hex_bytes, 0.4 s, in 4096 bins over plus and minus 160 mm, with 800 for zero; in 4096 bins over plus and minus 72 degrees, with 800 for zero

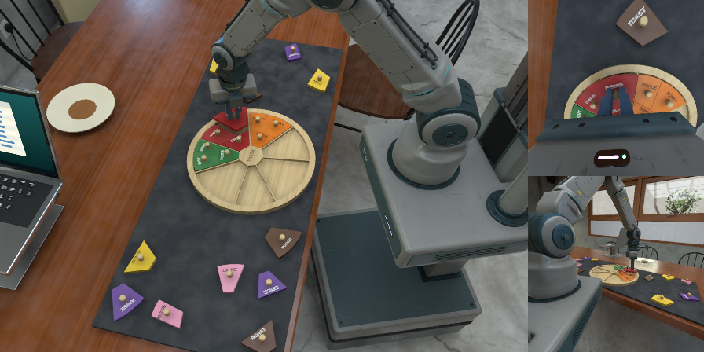R -89 868 800, -5 100 7, 97 3 23, 11. Base. Camera 1661, -1 82 57, 100 1 0

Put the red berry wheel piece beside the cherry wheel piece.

7A581489380A812803FF0800800800
